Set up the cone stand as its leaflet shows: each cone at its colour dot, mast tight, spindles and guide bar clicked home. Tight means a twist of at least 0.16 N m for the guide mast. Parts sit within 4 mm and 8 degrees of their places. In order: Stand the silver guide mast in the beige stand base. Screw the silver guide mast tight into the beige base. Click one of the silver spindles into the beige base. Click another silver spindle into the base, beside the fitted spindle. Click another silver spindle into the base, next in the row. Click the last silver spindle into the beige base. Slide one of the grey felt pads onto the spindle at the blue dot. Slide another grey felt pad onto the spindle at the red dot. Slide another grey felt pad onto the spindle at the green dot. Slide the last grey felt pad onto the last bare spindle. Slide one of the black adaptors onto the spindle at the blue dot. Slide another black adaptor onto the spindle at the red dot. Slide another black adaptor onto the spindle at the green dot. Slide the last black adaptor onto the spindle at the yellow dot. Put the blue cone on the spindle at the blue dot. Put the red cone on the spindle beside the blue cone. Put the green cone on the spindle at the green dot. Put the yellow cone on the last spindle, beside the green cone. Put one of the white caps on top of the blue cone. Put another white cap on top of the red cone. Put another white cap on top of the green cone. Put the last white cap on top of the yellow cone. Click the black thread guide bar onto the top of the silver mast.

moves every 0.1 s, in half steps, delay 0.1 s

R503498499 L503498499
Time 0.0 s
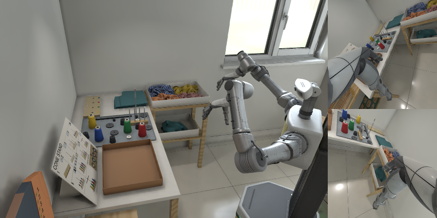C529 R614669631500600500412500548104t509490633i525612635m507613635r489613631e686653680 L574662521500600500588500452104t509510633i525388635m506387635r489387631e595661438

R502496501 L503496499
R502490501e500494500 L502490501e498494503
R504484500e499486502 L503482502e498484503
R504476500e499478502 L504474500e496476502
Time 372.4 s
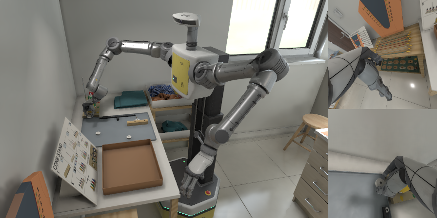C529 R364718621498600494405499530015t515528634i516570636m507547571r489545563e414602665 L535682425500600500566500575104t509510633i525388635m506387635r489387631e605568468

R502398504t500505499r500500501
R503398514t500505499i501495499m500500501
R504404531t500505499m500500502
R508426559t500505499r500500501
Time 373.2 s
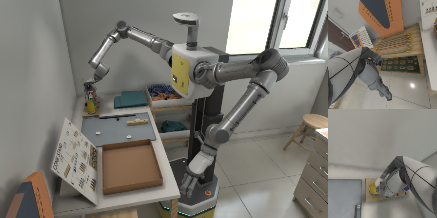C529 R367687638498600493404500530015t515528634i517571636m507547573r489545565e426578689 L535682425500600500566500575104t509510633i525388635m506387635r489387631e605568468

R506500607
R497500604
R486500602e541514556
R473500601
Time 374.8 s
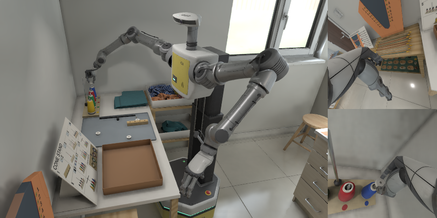C529 R346691711498600493404501530015t515528634i517571636m507547573r489545565e443593717 L534682425500600500566500575104t509510633i525388635m506387635r489387631e604568467

Rt499505499i500496499
hold
hold
Rt500505499
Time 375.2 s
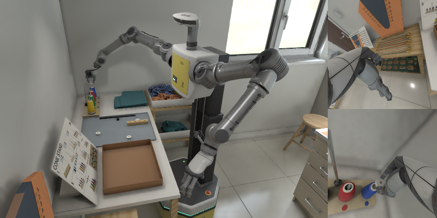C529 R346691711498600493405500530015t515528634i516571636m507547573r489545565e443593717 L534682425500600500566500575104t509510633i525388635m506387635r489387631e604568467

Rt500505499i501495499
R502498497t500505499
Rt500505499
Rt499505499
Rt499505499
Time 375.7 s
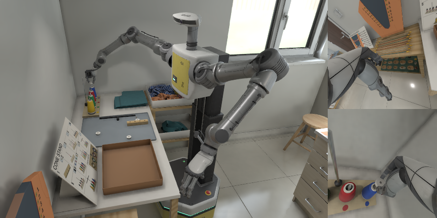C529 R346691711498600493405500530015t515528634i517571636m507547573r489545565e443593717 L534682425500600500566500575104t509510633i525388635m506387635r489387631e604568467

Rt499505499
R503500499t499505499
R504508498t499505499
R504516498t499505499
R503518499t499505499
R502518501t499505499
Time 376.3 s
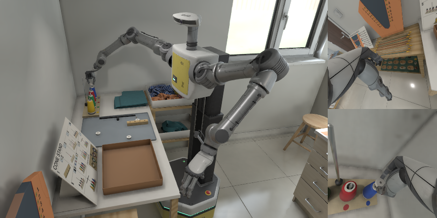C529 R346694710498600493404500530015t515528634i517571636m507547573r489545565e442594717 L535682425500600500566500575104t509510633i525388635m506387635r489387631e604568467

R502520501t499504499
R503522499t499505499
R503514499t499505499
Rt499505499
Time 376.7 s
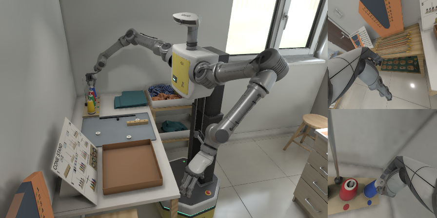C529 R346699710498600493405500530015t515528634i517571636m507547573r489545565e441597716 L534682425500600500566500575104t509510633i525388635m506387635r489387631e604568467

R503498499t499505499
Rt499505499
Rt499503499i500496499
Rt500501500i500499500
R503496499t500499500i500501500
R503494499
R502490501t500499500i500501500
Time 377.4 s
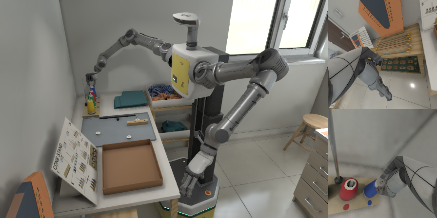C529 R346698710498600493404500530016t515528634i517572636m507547573r489545565e441597716 L534682425500600500566500575104t509510633i525388635m506387635r489387631e604568467

R502468501t500499500i500501500
R508448495t499497500i500503500
R535460477t499494500i500507500m500500502r500499502
R564482458t499494500i500508500r500499504
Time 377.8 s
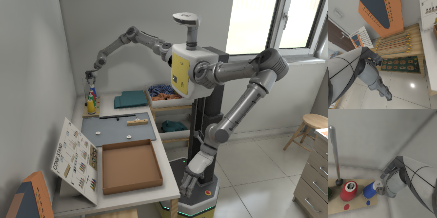C529 R348691709497600493405500530019t514526634i517574636m507547573r489545565e443593717 L534682425500600500566500575104t509510633i525388635m506387635r489387631e604568467

R580500446m500501504r500499505
R584512441501500498500i500502500m500500505e517470506
R581518438r500500502
R577518433m500499503r500500501
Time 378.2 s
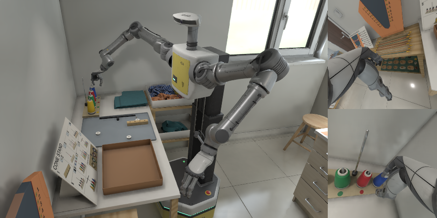C529 R362692699497600493405499530028t514521634i517581636m507548577r489544570e449585720 L535682425500600500566500575104t509510633i525388635m506387635r489387631e604568467

R566518424r500500501
R554518413
R540520405
R526518401e448510456
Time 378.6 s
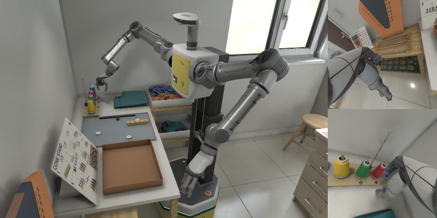C529 R377696680497600493405500530027t514520634i517581636m507547580r489544571e448584720 L535682425500600500566500575104t509510633i525388635m506387635r489387631e604568467

R517516400e443512448
R516516399500500500500e442516442
R515516401e442520438
R515516401e444520435
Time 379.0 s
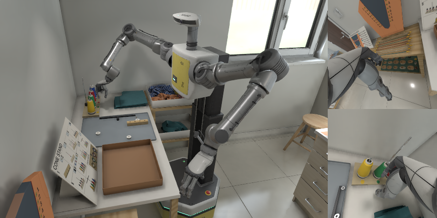C529 R381700660498600493405500530027t514520634i517581636m507547580r489544571e437587709 L534682425500600500566500575104t509510633i525388635m506387635r489387631e604568467

R515516401e446524428
R516516402e449524423
R515516401
R515516401
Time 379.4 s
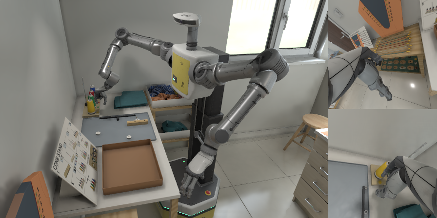C529 R384704635498600493405500530027t514520634i517581636m507547580r489544571e425592694 L535682425500600500566500575104t509510633i525388635m506387635r489387631e604568467

R514516402
R514516402
R515516401
R514516402e475530407
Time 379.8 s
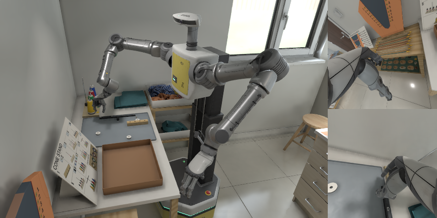C529 R387708613498600494405500530027t514520634i517581636m507547580r489544571e417599676 L535682425500600500566500575104t509510633i525388635m506387635r489387631e605568468

R514514402e481528406
R515514404e487528407
R514516410
R511516422
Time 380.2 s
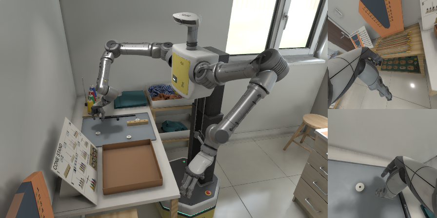C529 R390711591498600494405500530027t514520634i517581636m507547580r489544571e413605655 L535682425500600500566500575104t509510633i525388635m506387635r489387631e604568467

R507522450
R503526476
R501516491
R502504501
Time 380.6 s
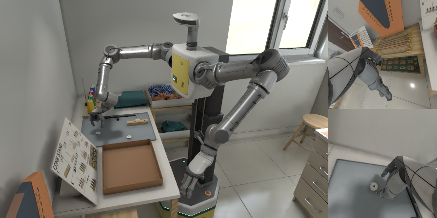C529 R391717581498600494405500530027t514520634i517581636m507547580r489544571e413611644 L535682425500600500566500575104t509510633i525388635m506387635r489387631e605568468

hold
hold
hold
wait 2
R499500506
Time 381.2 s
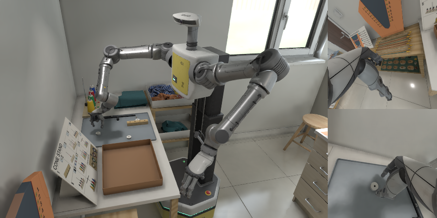C529 R391717581498600493405500530027t514520634i517581636m507547580r489544571e413612643 L535682425500600500566500575104t509510633i525388635m506387635r489387631e605568468

hold
hold
hold
R498528503
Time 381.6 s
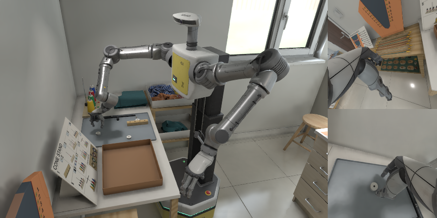C529 R391717581498600493405500530027t514520634i517581636m507547580r489544571e413612644 L535682425500600500566500575104t509510633i525388635m506387635r489387631e605568468

R495556504
R497562501
R500550500
R502528501
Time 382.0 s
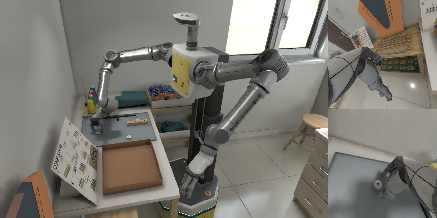C529 R390726581498600494405500530027t514520634i517581636m507547580r489544571e413619642 L535682425500600500566500575104t509510633i525388635m506387635r489387631e605568468

hold
R502498504
hold
R501500503t500502500i499497500
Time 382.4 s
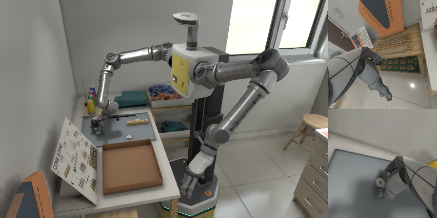C529 R390730581498600494405500530027t514520634i517581636m507547580r489544571e414621641 L535682425500600500566500575104t509510633i525388635m506387635r489387631e605568468

Rt501505500i500494500
Rt501505500i500494500
Rt501505500i500493499
Rt501504500
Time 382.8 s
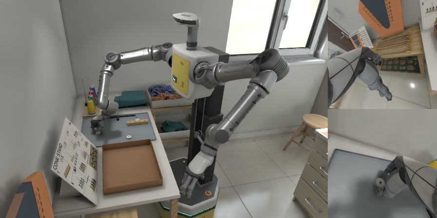C529 R390730581498600493405500530021t514525634i517576636m507547580r489544571e414621641 L535682425500600500566500575104t509510633i525388635m506387635r489387631e605568468

Rt501504500
Rt500502500i500497500
Rt500506499i500493499m500500497r500500498
Rt500507498i501491498r500500497
Rt501509498i501491498m500500496r500500497
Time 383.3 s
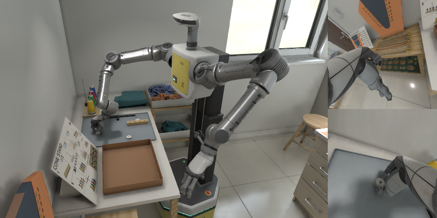C529 R390730581498600493405500530015t515528634i516571635m507547579r489544571e414621641 L535682425500600500566500575104t509510633i525388635m506387635r489387631e605568468

Rt500508498m500500497r500500497
Rt501508498m500500497r500500497
Rt501508498m500500497r500500497
R501494503t500507499i501493499m500500497r500500497
